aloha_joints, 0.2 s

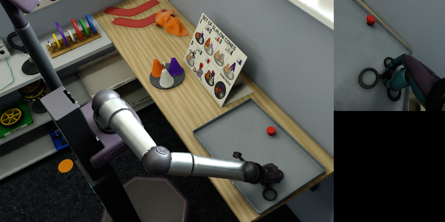R joints 91 89 57 64 -41 30 -50, 429 -508 25, 0 0 -100, 100 -10 0, 23, tips 15 26 124, 24 63 126, 6 64 126, -10 40 63, -21 39 57. Torso joints 784. Base. Camera -191 -992 1434, 29 58 -76, 79 -60 -16
[1.589, 1.558, 0.989, 1.117, -0.722, 0.531, -0.865, 0.23, 0.015, 0.026, 0.124, 0.024, 0.063, 0.126, 0.006, 0.064, 0.126, -0.010, 0.040, 0.063, -0.021, 0.039, 0.057, 0.784, 0.000, 0.000, 0.000]

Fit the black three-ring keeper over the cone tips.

[1.589, 1.558, 0.989, 1.117, -0.722, 0.532, -0.865, 0.08, 0.016, 0.033, 0.123, 0.023, 0.060, 0.124, 0.006, 0.061, 0.125, -0.010, 0.041, 0.060, -0.021, 0.040, 0.054, 0.784, 0.000, 0.000, 0.000]
